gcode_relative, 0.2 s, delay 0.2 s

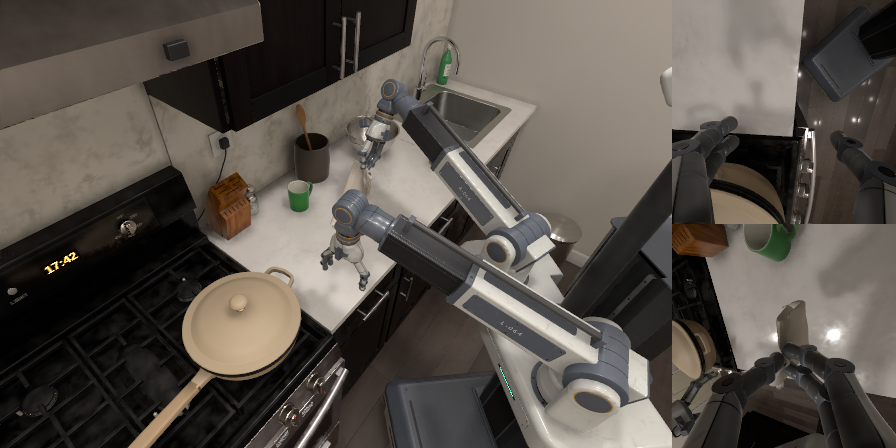R 389 -561 240, 35 29 -89, -70 -55 -46, 0, tips 0 -8 146, 12 7 147, -12 5 149. L 502 -175 156, 1 -2 -100, -71 70 -2, 100, tips 0 59 145, 12 -58 147, -12 -58 147. Camera 610 447 952, -9 -71 -69, -99 11 2

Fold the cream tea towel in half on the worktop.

T1 G91 G1 X-26.6 Y-21.1 Z-25.9
T2 G91 G1 X0.0 Y0.0 Z0.0 A0.0 B0.0 C0.0 S100.5
